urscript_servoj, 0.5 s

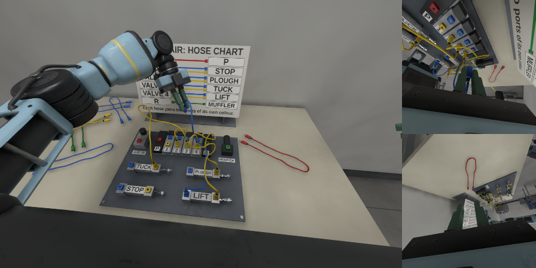R joints 103 84 -71 75 134 -88 -77, 464 -519 251, 26 70 -67, -94 35 0, 25. L joints 113 17 -86 47 120 -101 -100, 581 110 195, -40 -39 -83, 72 -70 -2, 12. Torso joints 436. Base. Head 5 50. Camera 175 7 523, 64 6 -76, 9 -100 0
servoj([1.8027, 1.4735, -1.2469, 1.3027, 2.3345, -1.5365, -1.3498]) # right
rq_move(197) # right
servoj([1.9797, 0.2905, -1.5005, 0.8173, 2.0986, -1.7630, -1.7394]) # left
rq_move(226) # left
set_torso([0.436])
set_base([0.000, 0.000, 0.0000])
set_head([0.0935, 0.8701])

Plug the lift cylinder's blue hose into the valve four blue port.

servoj([1.8047, 1.4731, -1.2453, 1.3016, 2.3352, -1.5384, -1.3491]) # right
servoj([1.8441, 0.2887, -1.5403, 0.9168, 2.1181, -1.5952, -1.7506]) # left
rq_move(255) # left
set_base([0.000, 0.000, 0.0003])
